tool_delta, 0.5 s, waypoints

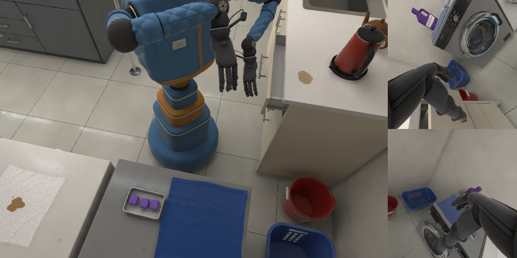R 113 656 630, 3 100 -1, 19 -1 -98, 95, tips 17 -8 123, 29 103 125, 6 103 125, -18 103 121. L 299 1036 909, 36 93 -8, 22 0 98, 88, tips 17 5 124, 28 -98 125, 6 -99 125, -17 -99 121. Camera 1888, -1 85 53, 100 1 0

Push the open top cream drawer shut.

R439558558497501540495t500501500i500496500m500496500r500497500 L516507544500483500466t500475500i498519500m500515500r501517500
